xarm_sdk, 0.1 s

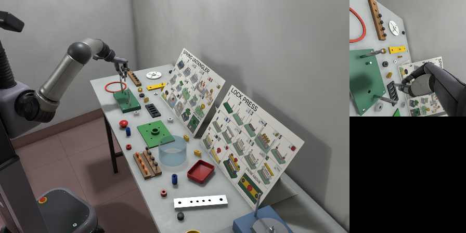R 555 -159 171, -10 -35 -93, 97 -26 -1, 0, tips 13 31 105, 14 47 106, 6 37 57, -8 35 51. Base. Camera -434 -1221 887, 66 49 -57, 59 -81 -2
arm.set_servo_cartesian([555.4, -159.3, 171.0, -179.6, 21.6, 75.1])
arm.set_gripper_position(0)
arm.move_thumb(13.3, 30.6, 105.0)
arm.move_index(13.9, 46.6, 106.3)
arm.move_middle(5.6, 36.7, 57.2)
arm.move_ring(-8.3, 34.6, 50.8)
base.move(0.0, 0.0, 0.0)

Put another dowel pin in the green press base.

arm.set_servo_cartesian([550.7, -162.9, 156.2, -179.6, 21.6, 75.1])
arm.move_thumb(14.2, 35.9, 103.6)
arm.move_index(14.5, 40.2, 103.8)
arm.move_middle(5.6, 36.7, 58.0)
arm.move_ring(-8.3, 34.6, 50.7)
